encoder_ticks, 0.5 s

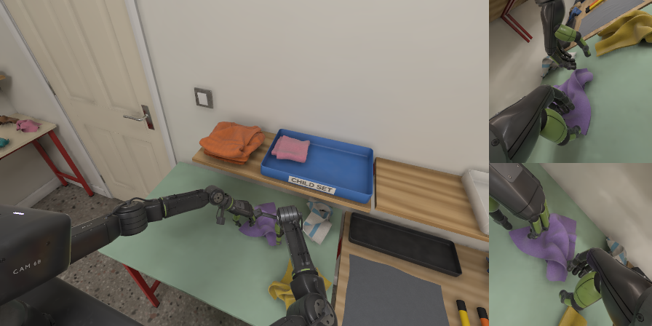R joints 56 34 -60 69 53 -67 21, 592 -240 68, -24 -3 -97, 96 15 -24, 40, tips 15 19 124, 21 74 125, 4 75 125, -13 75 122, -27 77 109. L joints 64 -4 -77 33 88 -40 -38, 608 -87 47, 4 -6 -100, -47 88 -7, 33, tips 15 -23 124, 21 -70 125, 4 -71 125, -13 -72 122, -28 -74 109. Torso joints 450. Base. Camera 65 -306 923, 69 28 -67, 38 -92 0
2683,2437,1369,2834,2649,1290,2288,40,15,19,124,21,74,125,4,75,125,-13,75,122,-27,77,109,2777,2008,1174,2427,3052,1588,1610,33,15,-23,124,21,-70,125,4,-71,125,-13,-72,122,-28,-74,109,450,0,0,2048

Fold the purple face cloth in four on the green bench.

2676,2429,1374,2774,2669,1327,2222,41,15,19,124,21,75,125,4,75,126,-13,76,122,-27,77,109,2777,2007,1174,2426,3052,1587,1610,33,15,-22,124,21,-71,125,4,-71,125,-13,-72,122,-28,-74,109,450,0,0,2048
